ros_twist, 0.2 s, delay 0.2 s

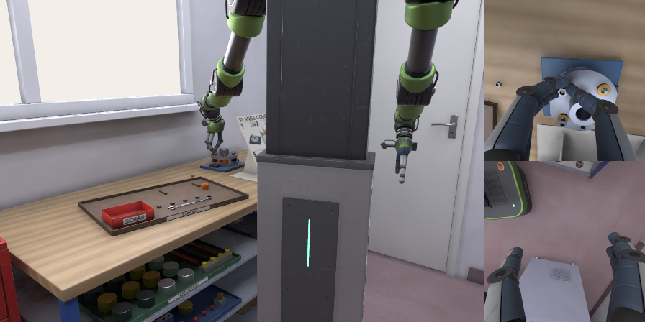R 600 -220 45, 0 0 -100, 100 0 0, 126, tips 0 -75 146, 12 74 147, -12 74 147. L 632 612 90, -2 14 -99, 94 -33 -6, 0, tips 0 9 145, 12 -2 144, -12 -13 147. Base. Camera -929 -129 436, 91 35 -23, 35 -94 -1

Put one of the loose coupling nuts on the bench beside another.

right_twist: {linear: {x: 0.000, y: 0.000, z: 0.000}, angular: {x: 0.00, y: 0.00, z: 0.00}}
right_gripper: {position: 0.126}
right_thumb: {thumb_x: 0.000, thumb_y: 0.000, thumb_z: 0.000}
right_index: {index_x: 0.000, index_y: 0.000, index_z: 0.000}
right_middle: {middle_x: 0.000, middle_y: 0.000, middle_z: 0.000}
left_twist: {linear: {x: 0.000, y: -0.004, z: 0.025}, angular: {x: 0.00, y: 0.00, z: 0.00}}
left_gripper: {position: 0.000}
left_thumb: {thumb_x: 0.000, thumb_y: 0.014, thumb_z: 0.004}
left_index: {index_x: 0.000, index_y: -0.010, index_z: 0.005}
left_middle: {middle_x: 0.000, middle_y: -0.006, middle_z: 0.005}
cmd_vel: {linear: {x: 0.000, y: 0.000}, angular: {z: 0.00}}
